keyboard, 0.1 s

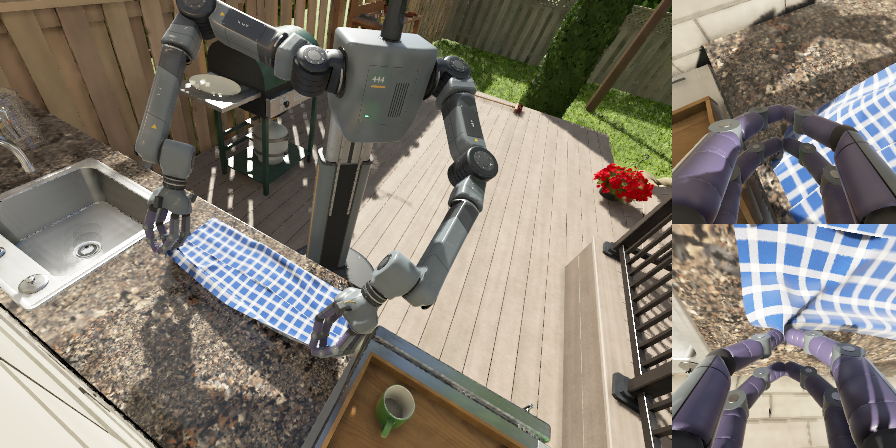R -400 757 616, -16 86 -48, 93 -3 -36, 0, tips 22 -9 177, 22 11 177, -22 8 177, -22 -6 177. L 72 753 343, -54 77 -33, -51 1 86, 0, tips 22 6 177, 22 -7 178, -22 -11 176, -22 8 177. Camera 864, 10 69 71, 99 -14 0

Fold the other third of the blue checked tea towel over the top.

R> d2 r3 w5 k2 q1 middle 0 -2 -1 L> d4 r3 w4 k1 j1
